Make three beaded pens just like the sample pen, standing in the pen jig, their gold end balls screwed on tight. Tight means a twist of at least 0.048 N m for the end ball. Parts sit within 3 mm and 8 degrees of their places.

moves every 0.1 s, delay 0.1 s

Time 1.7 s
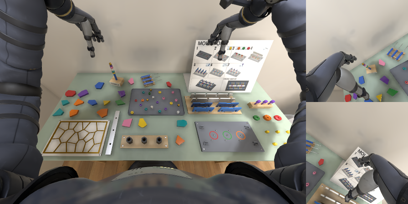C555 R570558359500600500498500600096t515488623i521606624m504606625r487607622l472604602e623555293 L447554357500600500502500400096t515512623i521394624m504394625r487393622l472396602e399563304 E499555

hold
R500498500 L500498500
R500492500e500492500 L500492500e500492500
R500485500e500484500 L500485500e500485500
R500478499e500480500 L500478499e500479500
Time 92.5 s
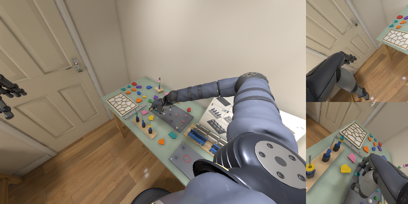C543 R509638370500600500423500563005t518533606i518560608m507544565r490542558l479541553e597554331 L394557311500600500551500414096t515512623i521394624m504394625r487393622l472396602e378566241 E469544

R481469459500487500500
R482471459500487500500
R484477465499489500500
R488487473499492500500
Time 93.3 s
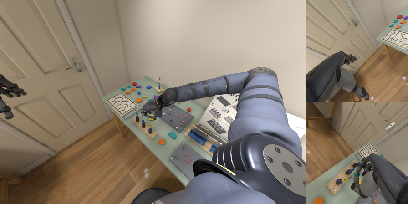C543 R499623347500600500409500542005t518533606i518560608m507544565r490542558l479541553e598550331 L393557311500600500551500414096t515512623i521394624m504394625r487393622l472396602e378566241 E469544

hold
hold
R501508500
R501516500
R501516500e495502503
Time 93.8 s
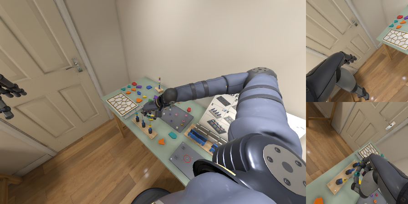C543 R499625347500600500409500542005t518533606i518560608m507544565r490542558l479541553e597551331 L393557311500600500551500414096t515512623i521394624m504394625r487393622l472396602e378566241 E469544

R501513501
R500512500
R500514499
R500520500
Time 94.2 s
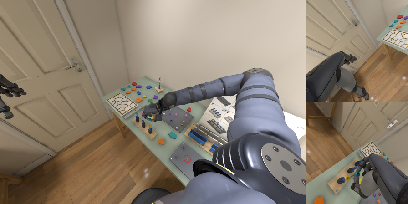C543 R499631347500600500409500542005t518533606i518560608m507544565r490542558l479541553e596552333 L393557311500600500551500414096t515512623i521394624m504394625r487393622l472396602e378566241 E469544

R500526501
R500527500
R500524500
R500514500
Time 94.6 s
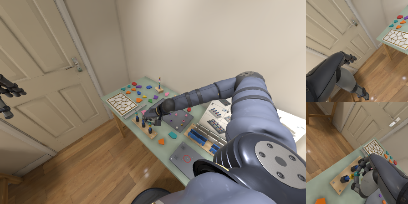C543 R499642347500600499409500542005t518533606i518560608m507544565r490542558l479541553e593557334 L393557311500600500551500414096t515512623i521394624m504394625r487393622l472396602e378566241 E469544

hold
hold
hold
hold
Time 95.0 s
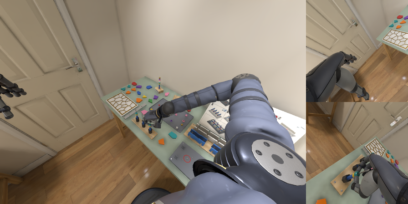C543 R499644347500600500409500542005t518533606i518560608m507544565r490542558l479541553e593558334 L393557311500600500551500414096t515512623i521394624m504394625r487393622l472396602e378566241 E469544

R500501500t500501499i501498499
Rt500500501i500499500
Rt500498500i500501500
R500498500t500497500i499503500
